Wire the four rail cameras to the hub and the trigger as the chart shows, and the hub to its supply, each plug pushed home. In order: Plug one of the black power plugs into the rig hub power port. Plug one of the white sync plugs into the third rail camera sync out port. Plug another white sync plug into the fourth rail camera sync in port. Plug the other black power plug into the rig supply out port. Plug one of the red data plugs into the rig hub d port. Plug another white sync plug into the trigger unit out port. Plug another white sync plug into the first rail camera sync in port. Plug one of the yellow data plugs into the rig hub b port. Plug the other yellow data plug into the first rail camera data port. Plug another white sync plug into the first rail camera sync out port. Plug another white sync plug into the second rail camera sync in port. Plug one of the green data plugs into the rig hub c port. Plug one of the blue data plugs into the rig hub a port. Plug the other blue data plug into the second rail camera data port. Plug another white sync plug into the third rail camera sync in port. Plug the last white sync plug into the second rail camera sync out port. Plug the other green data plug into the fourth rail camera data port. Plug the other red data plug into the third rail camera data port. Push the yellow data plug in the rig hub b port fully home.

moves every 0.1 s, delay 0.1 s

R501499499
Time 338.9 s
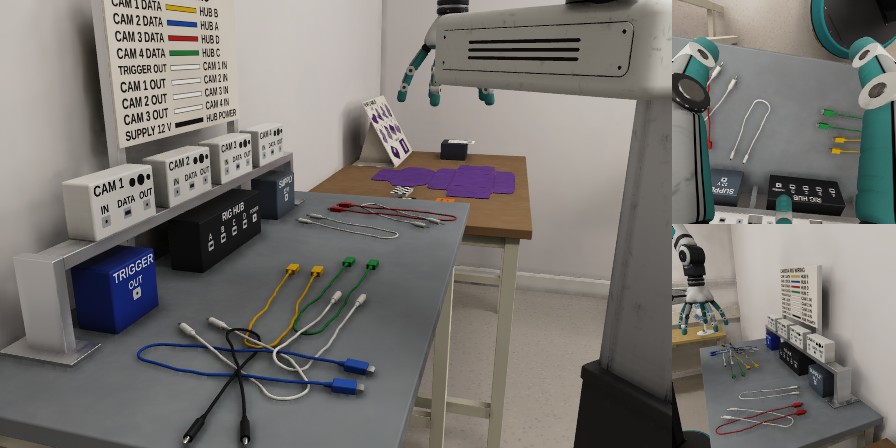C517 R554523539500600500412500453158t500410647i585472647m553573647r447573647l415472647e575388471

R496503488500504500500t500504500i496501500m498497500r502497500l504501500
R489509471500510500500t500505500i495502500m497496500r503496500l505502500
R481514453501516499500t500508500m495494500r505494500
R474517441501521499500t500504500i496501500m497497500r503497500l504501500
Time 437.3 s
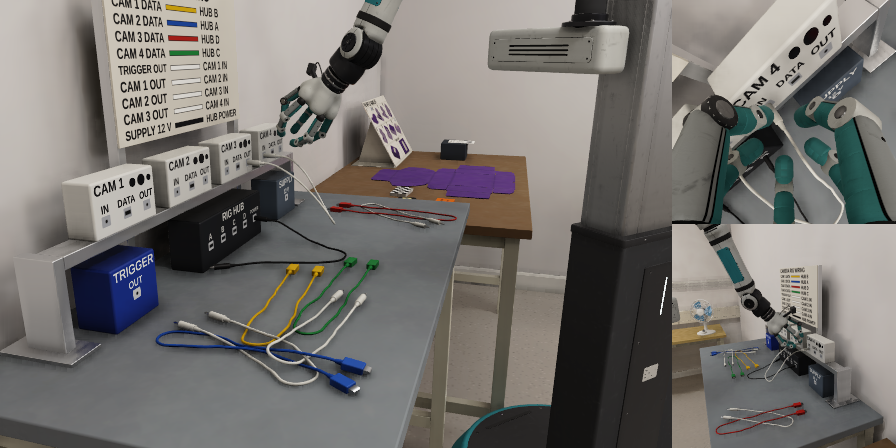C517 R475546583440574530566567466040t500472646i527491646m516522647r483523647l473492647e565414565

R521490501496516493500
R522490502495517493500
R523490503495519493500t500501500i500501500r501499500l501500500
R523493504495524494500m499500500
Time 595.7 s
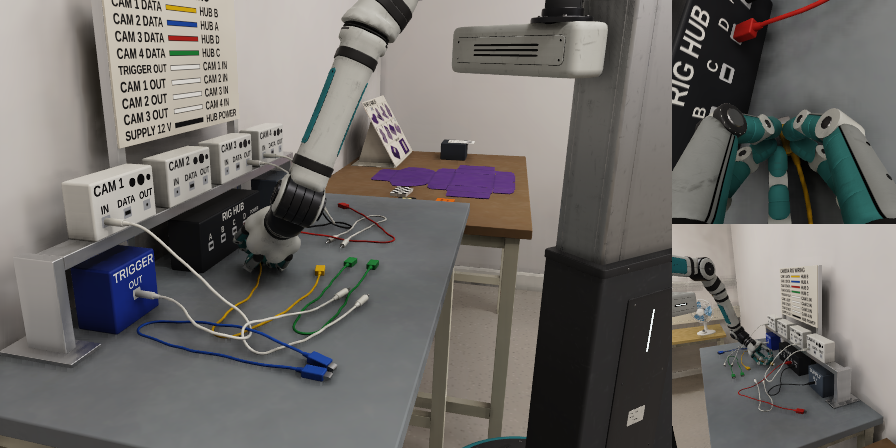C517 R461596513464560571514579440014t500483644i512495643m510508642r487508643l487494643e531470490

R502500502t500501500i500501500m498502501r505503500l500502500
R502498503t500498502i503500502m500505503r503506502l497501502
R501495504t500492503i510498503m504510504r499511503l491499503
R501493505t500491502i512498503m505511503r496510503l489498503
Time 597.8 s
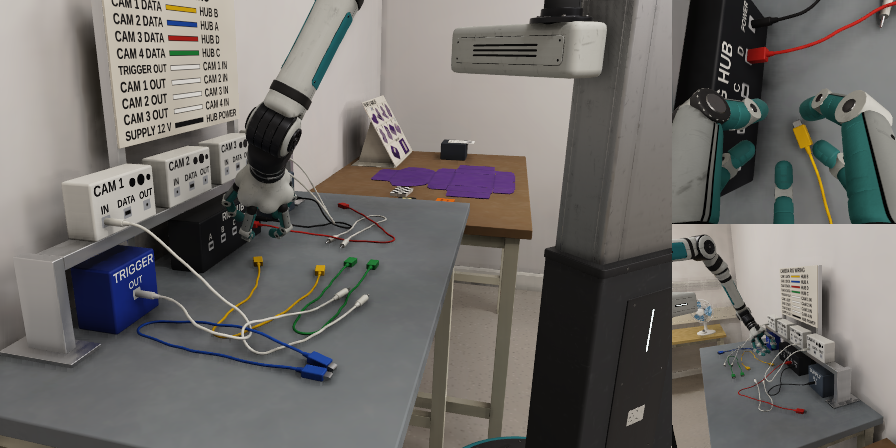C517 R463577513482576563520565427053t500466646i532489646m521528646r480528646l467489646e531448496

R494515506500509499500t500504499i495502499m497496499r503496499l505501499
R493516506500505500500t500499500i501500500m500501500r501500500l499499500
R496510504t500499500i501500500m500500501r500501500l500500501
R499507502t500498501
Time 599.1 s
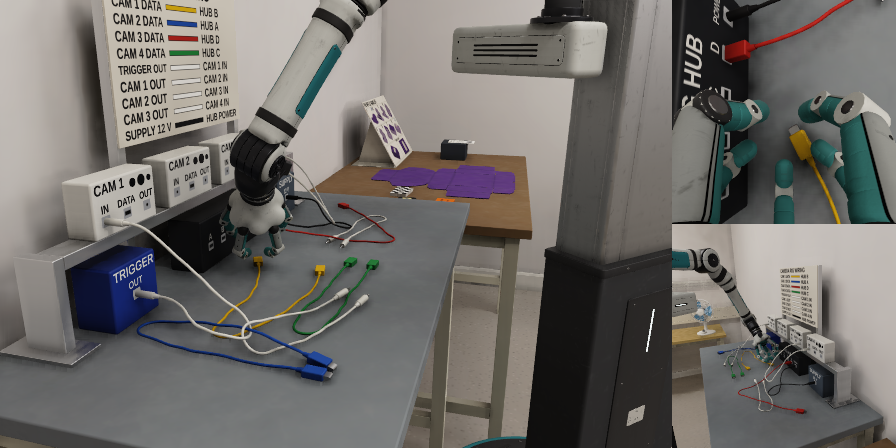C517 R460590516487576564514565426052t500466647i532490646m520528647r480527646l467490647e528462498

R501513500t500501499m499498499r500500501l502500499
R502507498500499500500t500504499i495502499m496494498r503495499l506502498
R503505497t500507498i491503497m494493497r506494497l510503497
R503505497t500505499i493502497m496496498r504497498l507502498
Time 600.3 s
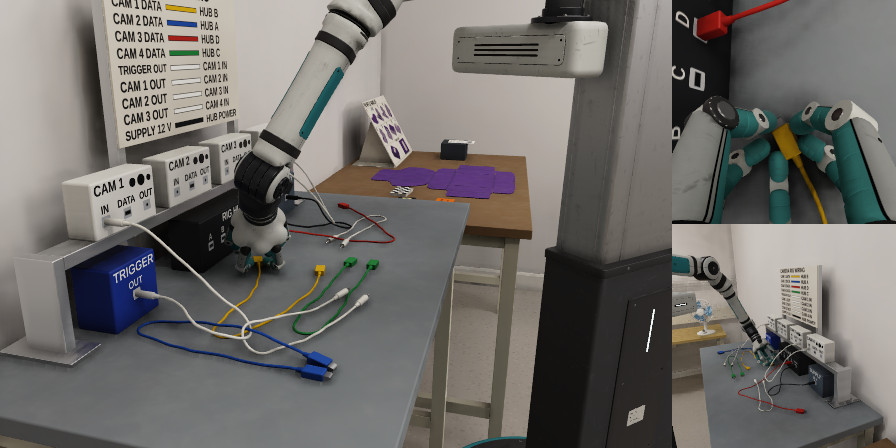C517 R461598514486576563516565426026t500477644i520493643m515512642r485512642l480493643e529470497

R501499501m495503501
R501496501
R502494501r504503501
R504493500
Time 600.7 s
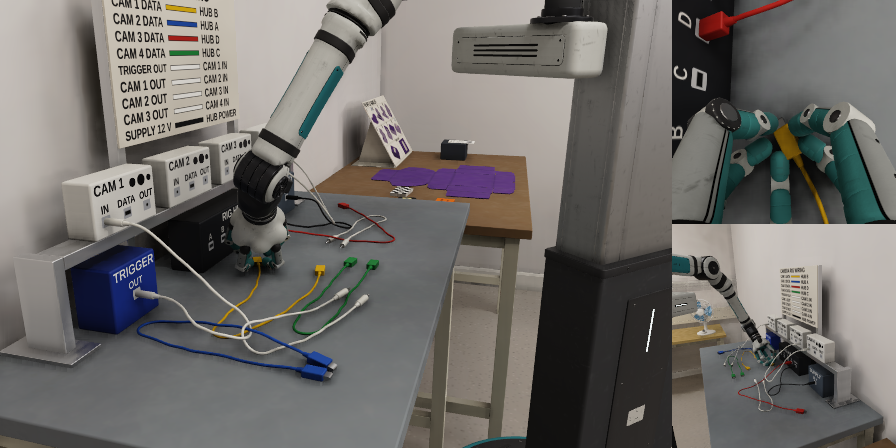C517 R460597514486576564516565426027t500478644i519494643m515514644r484515643l482494643e529469497

R504491500r504500499
R504490500
R504489500
R505491500
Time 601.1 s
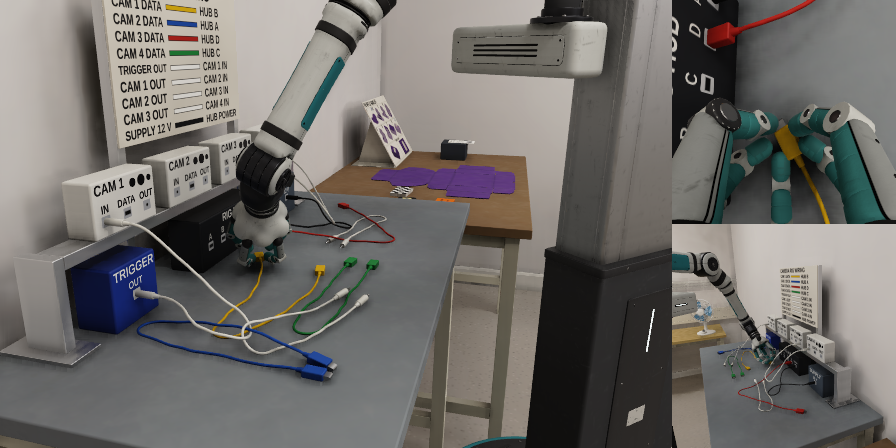C517 R462593514486576564516565426028t500478644i519494643m515515644r484516644l482494643e529465496

R504493500
R502495500
hold
hold
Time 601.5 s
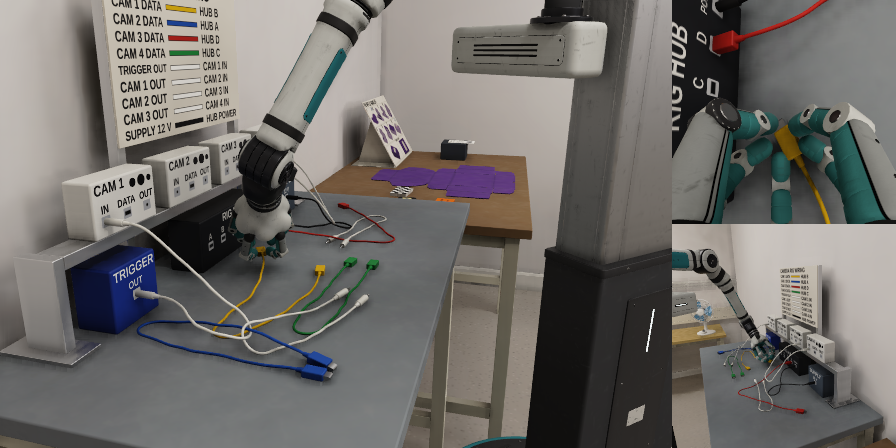C517 R463591513486576564516565426028t500478644i519494643m515515644r484516644l482494643e529462496

hold
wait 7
R502483501500493501500
R503468501501485501500t500504498i495501497m493496496r507495496l505501497
R504467502503477502500t500509495i488504493m488490491r512489492l512504493
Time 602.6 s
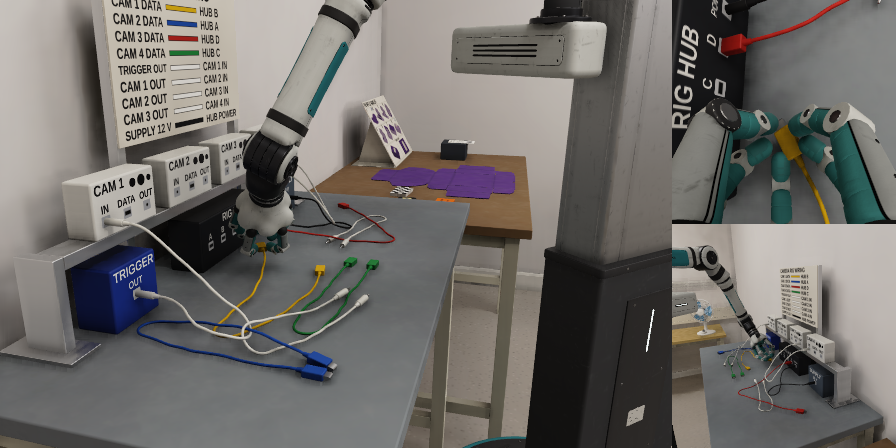C517 R463587514481575563521566427028t500478644i519494643m515515644r484516644l482494643e529459496

R506477504505471502500i488504493m488489491r512489492l512504493
R506487503505470503500t500507497i491503495m488490492r513491492l509503495
R505495502505472504500i494502498m488493494r512493494l507502497
R505500502505473504500t500502500
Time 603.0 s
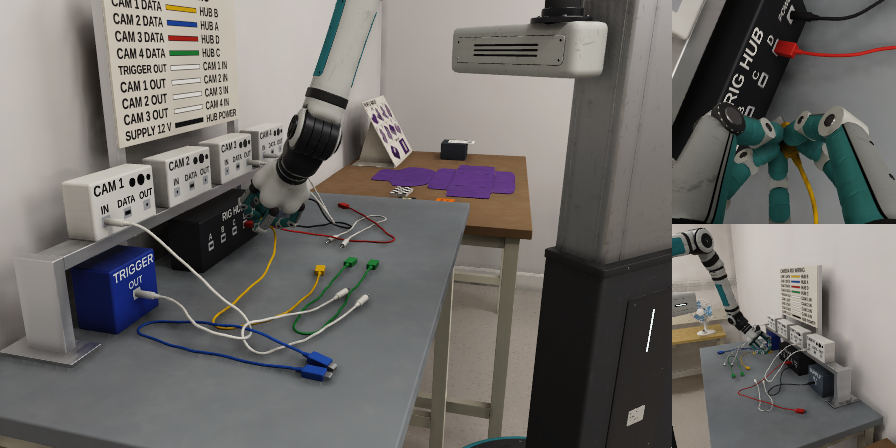C517 R464578514454570554545571445016t500487640i511496639m514509642r486510642l489496639e532442496

R503502503504474505500i494502497
R501503504503474505500
R497505505503476505500t500502499m487494493
R486511508502479504500
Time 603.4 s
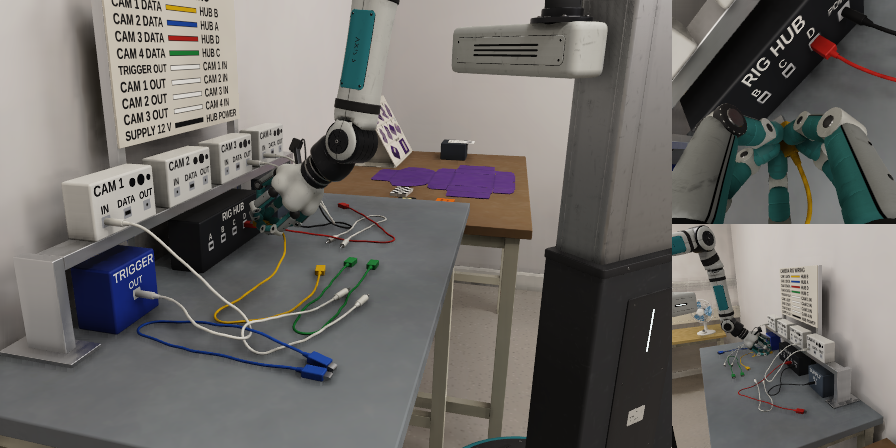C517 R464579515432564536556577470016t500487641i511496640m514509642r486510642l489496640e531440500

R477515510501483504500
R477513509500490503500r512494493
R483508506500496501500
R490504504
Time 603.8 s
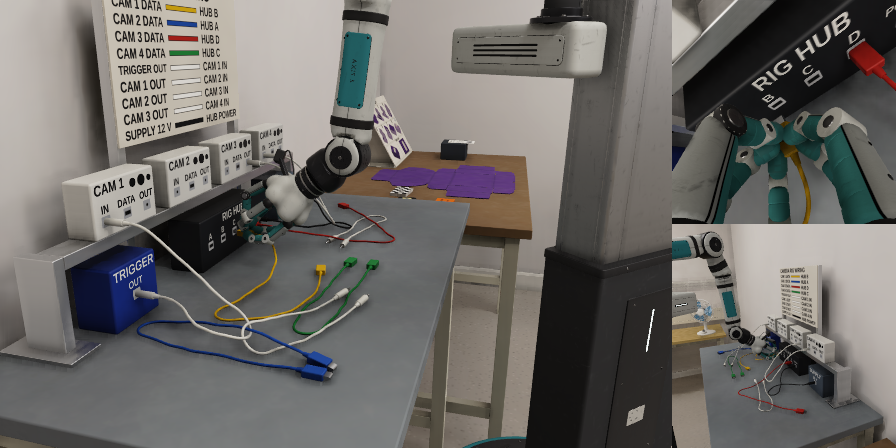C517 R455585518424561523558579482016t500487640i511496640m514509642r486510642l489496640e527447508

R495502502
hold
R500499501
hold
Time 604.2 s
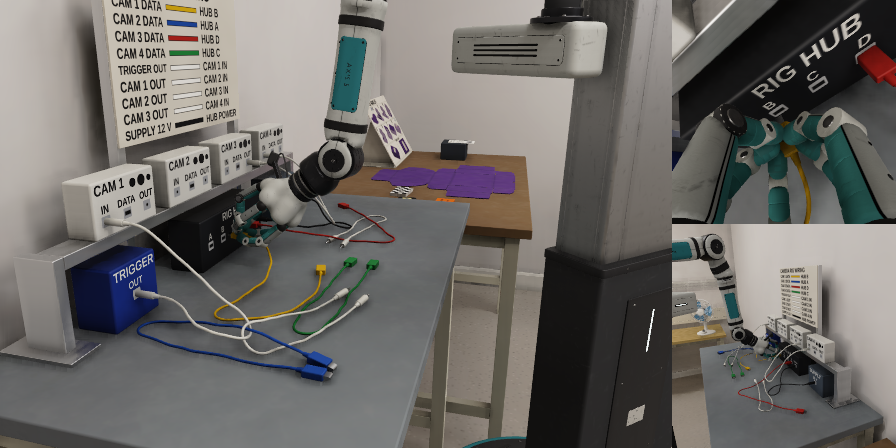C517 R453586519424561523558579482016t500487640i511496640m514509642r486510642l489496640e526449510

hold
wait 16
R498502501499500497500
R496504501498501494500
R496503501498501494500
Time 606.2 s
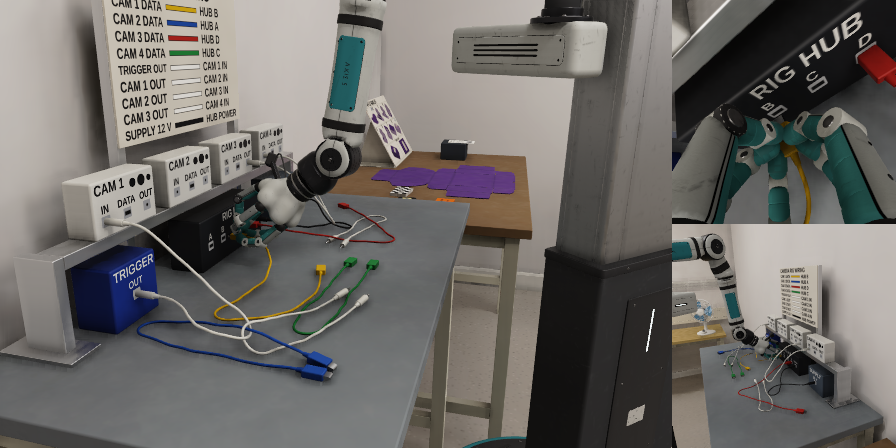C517 R452587519426563522560578481016t500487640i511496640m514509642r486510642l489496640e526449510

R497501501498501495500
R498500501
R497499501
R497499502
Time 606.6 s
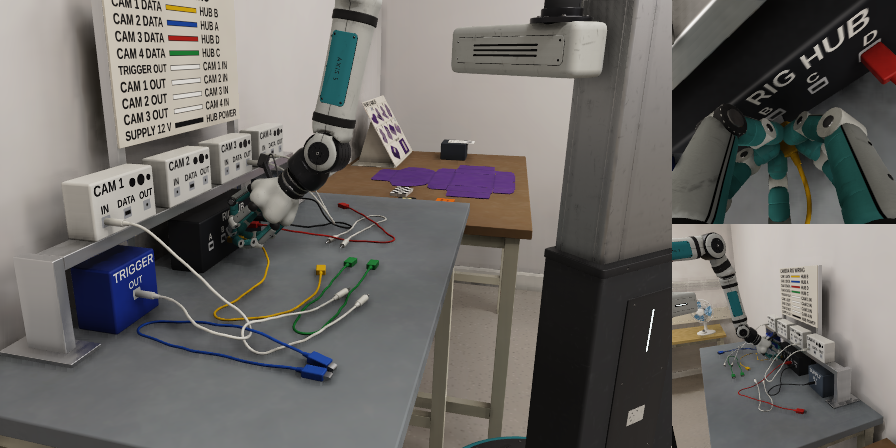C517 R451588519430568522564573479016t500487640i511496640m514509642r486510642l489496640e526449512

R497499502
hold
hold
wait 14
R499500501
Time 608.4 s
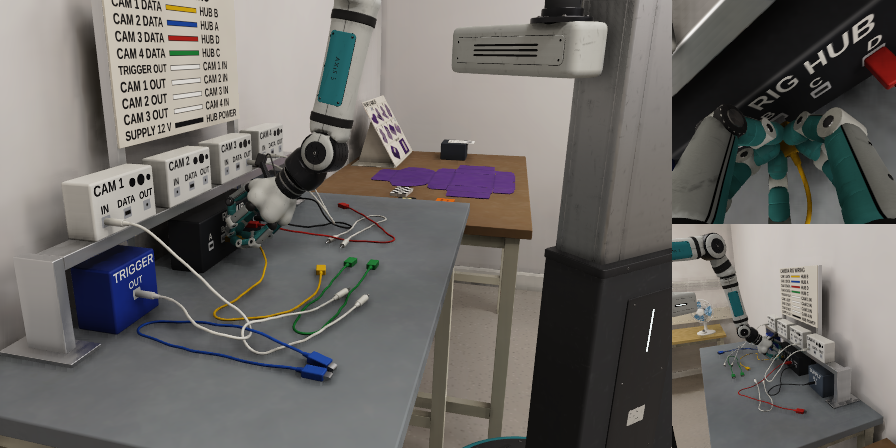C517 R450588520430568522564573479016t500487640i511496640m514509642r486510642l489496640e526449512

R498500501
R497500502
R496500502
R495500503500500501500
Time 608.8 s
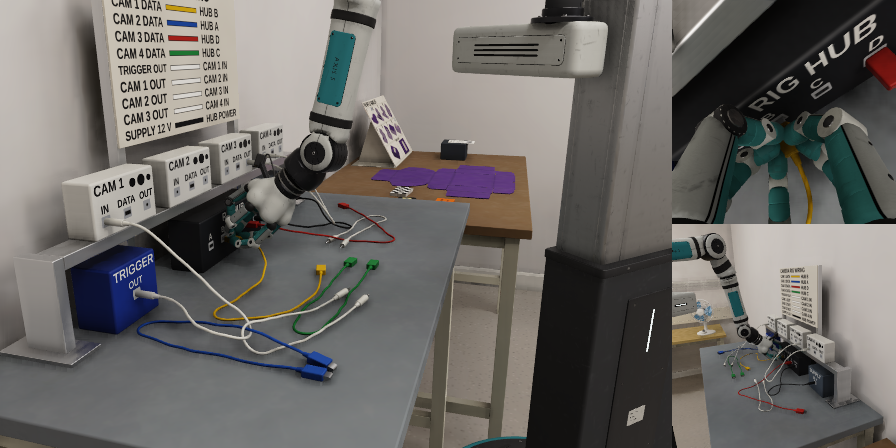C517 R449588520430568522565573479016t500487640i511496640m514509642r486510642l489496640e526449512

R495499503t500499500i497501498m489496495r510497495l503501498
Rt500500499i496501498m489495494r511496495l505502497
R496497502t500501499i496502497m489494493r509493494
R498496502t500499502i499500500m491497497r507496497l502500500
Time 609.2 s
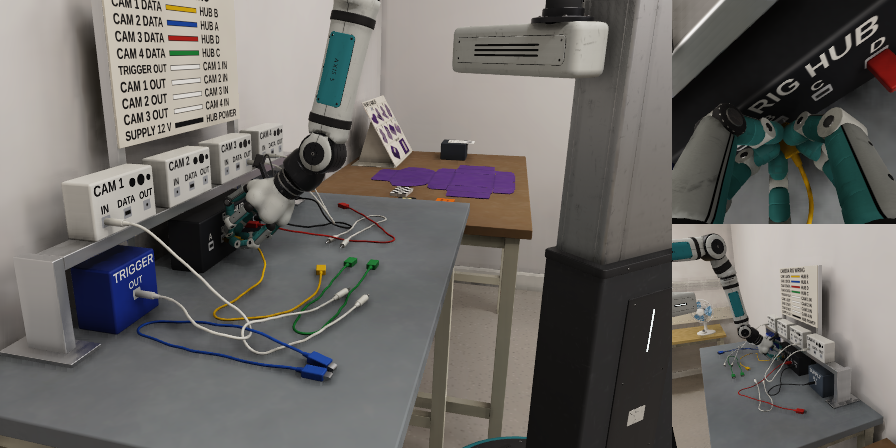C517 R449588520430568522564574479017t500487640i511496640m514510642r486510642l489497640e526450513

R500497501t500492505i508498504m497506502r501504502l493497504
R502498500t500485506i516495507m503513504r498513504l485495506
R505500499i516495506m505513504r498513504l484495505
R508502499500499500500t500491502m504512503r497511503l489497503
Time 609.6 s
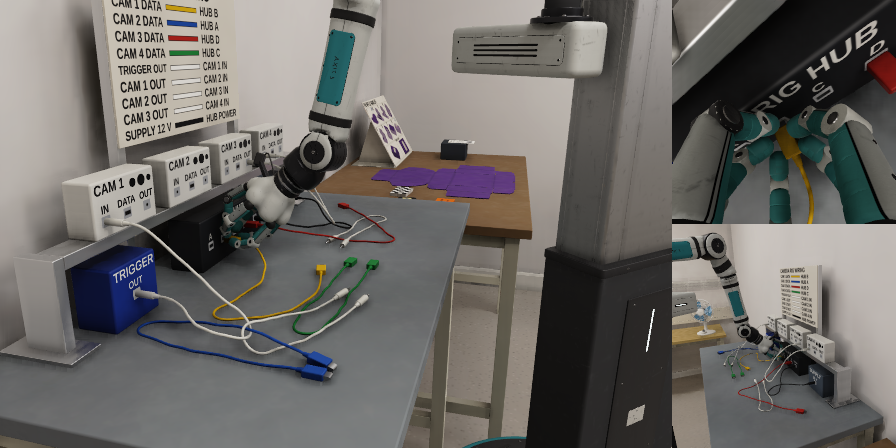C517 R449588520430567522564574479030t500478645i520493645m516517645r483517645l480493644e526449513

R508502499t500493502m501507502r499508502
R507501499500499500500t500497501m499502501r500502501
R506501499t500499500r501499499
Rt500501499m499498499r501498499
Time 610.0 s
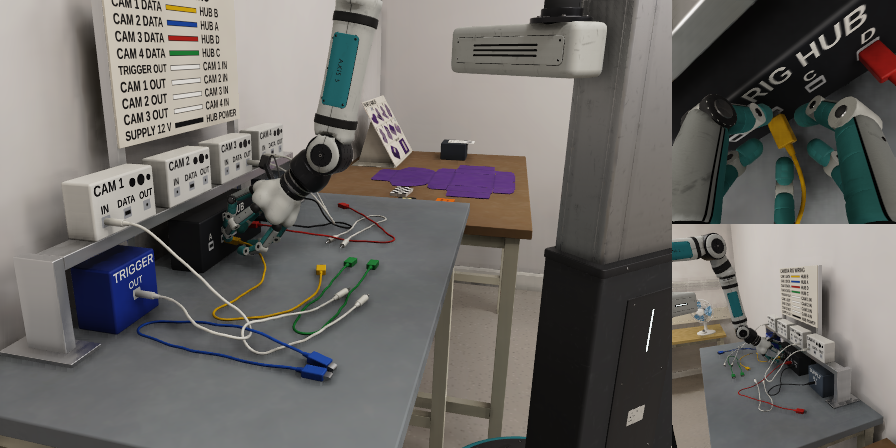C517 R452589519429568521564574480045t500470647i527491646m517525647r482525647l473491646e526449512

R502500500
Rt500501500
hold
Ri499501500m500499500r501499500l501500500
R502500499t500504500i495502500m498496500r503496500l504501500
R502500497t500507500i492503500m495493500r505493500l507502500
Rt500510500i490503500m494491500r506491500l510503500
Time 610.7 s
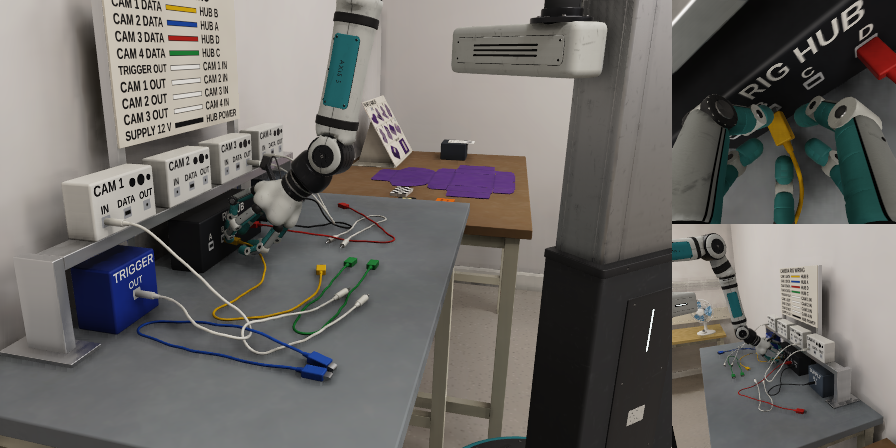C517 R452589519429568521565574480040t500472646i526492647m516522646r484523647l474492646e526449512

R500499500t500511500i490503500m494491500r506491500l510503500
R499499501t500503499i495501498m497496498r503496498l504501498
R498499501t500501500i499500500m499499500r501499500l501500500
R496497502t500502500i498501500m498498500r500499500l502501500
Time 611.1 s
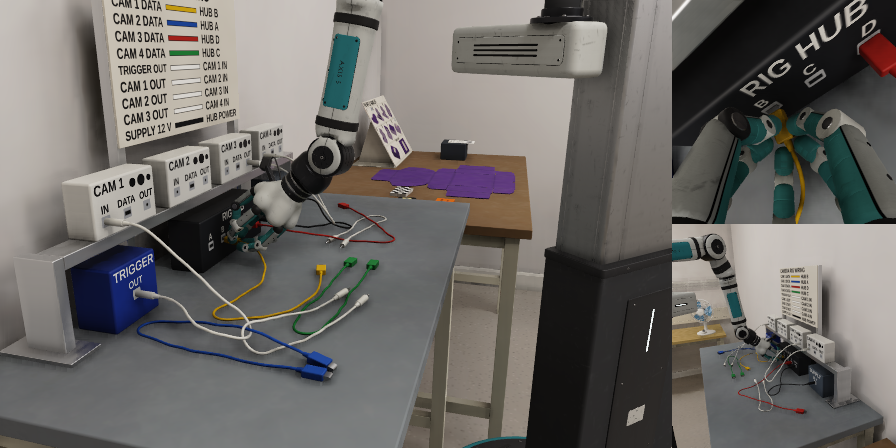C517 R452590519429568521565574480018t500483646i516495647m510513646r490514647l484495646e526450512

R495495503t500502499i498501499m498498499r502498499l502501499
R493494503t500505497i493502496m496494496r505493496l506502496
R491494503501499501500i494502496m496492495
R489495503t500502499l504501498
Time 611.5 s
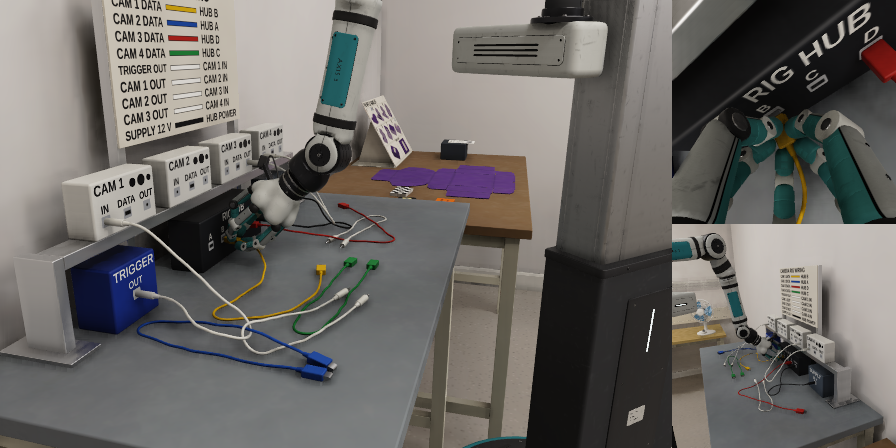C517 R451589519430568521565573480018t500485645i513496645m509515647r490515647l486495645e526449512

R489497503m497493497l502501500
R490497503
R490497503
hold
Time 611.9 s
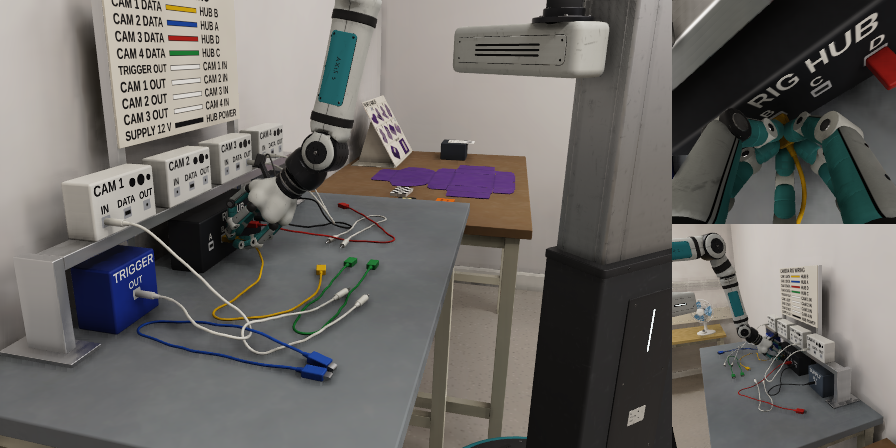C517 R450588520430569521566573481017t500487644i512496644m509515646r491515646l489496643e526449513

R492498502
R496498501
R499499500
R500499500t500499500i499500500m497495497r502495497l499500500
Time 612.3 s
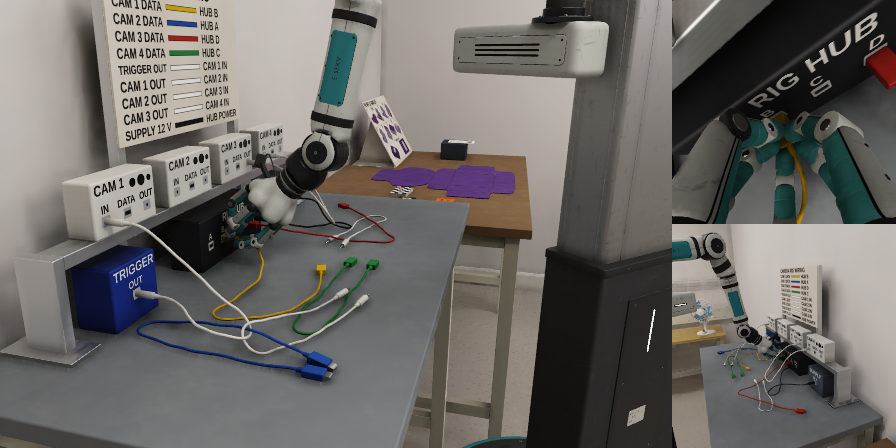C517 R450588520430568521566573481016t500487644i512496644m510515646r491515646l489496644e526449513

R501499500t500496501i504499501m500499499r500499499l495499502
R502498500t500491502i510498502m504504500r496505500l490497503
R504498499t500495502i507499503m502502501r498502501l493498503
R504498499t500494501i508498502m504505501r496505501l493498502
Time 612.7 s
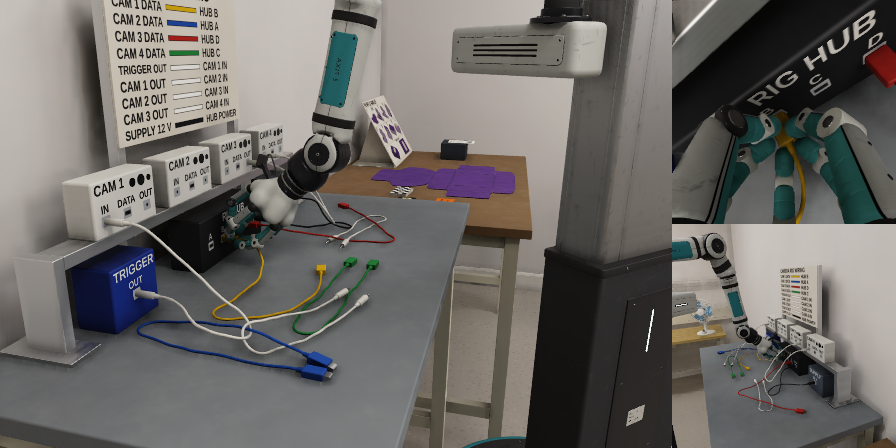C517 R450588519429567521565574481023t500481646i517494645m512516646r489516646l483494646e526449512

R504499500t500494501i506498501m503505501r496505501l494498501
Rt500495500m503504500
hold
hold
